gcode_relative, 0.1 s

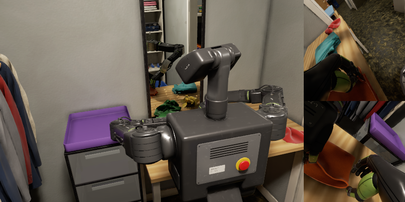R 491 -120 883, 0 0 -100, 9 100 0, 36, tips 15 21 124, 21 73 125, 4 73 125, -13 73 122, -28 75 109. L 330 -109 850, 0 2 -100, -4 100 2, 0, tips 14 -48 121, 25 -54 125, 4 -56 125, -13 -51 122, -27 -52 109. Base. Camera -564 313 1580, 90 -18 -40, -22 -97 -6

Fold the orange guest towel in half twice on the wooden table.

T1 G91 G1 X0.0 Y0.0 Z0.0 A0.0 B0.0 C0.0 S36.0
T2 G91 G1 X-0.4 Y-2.0 Z0.2
